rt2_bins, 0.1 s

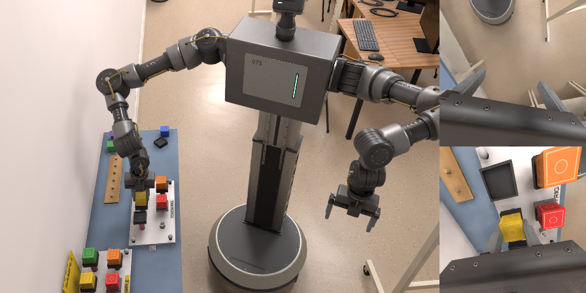R 450 -393 101, 9 -3 -100, -47 88 -7, 39. L 465 351 371, 0 0 -100, 0 100 0, 110. Base. Camera 1271 253 1359, -67 -26 -70, -38 93 2

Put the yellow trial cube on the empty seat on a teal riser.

0 128 128 127 130 133 128 255 128 128 128 128 128 128 0 128 128 128
